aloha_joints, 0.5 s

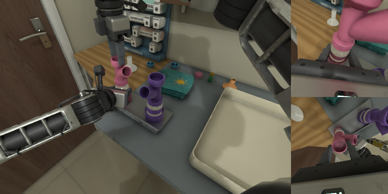R joints 109 18 -96 68 -73 97 -53, 523 -91 193, 0 0 -100, -97 -22 0, 45. L joints 63 19 -82 103 11 -54 62, 522 -89 61, 74 -52 -44, -58 -82 -1, 51. Torso joints 376. Base. Head -21 43. Camera 117 -30 394, 68 -26 -68, -36 -93 0
[1.092, 0.331, -1.428, 1.798, 0.197, -0.941, 1.086, 0.46, 1.900, 0.318, -1.670, 1.184, -1.283, 1.690, -0.929, 0.41, 0.376, 0.000, 0.000, 0.000, -0.367, 0.751]

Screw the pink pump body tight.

[1.092, 0.331, -1.429, 1.797, 0.197, -0.939, 1.086, 0.37, 1.935, 0.316, -1.747, 1.195, -1.230, 1.641, -0.091, 0.32, 0.376, 0.000, 0.000, 0.000, -0.366, 0.751]
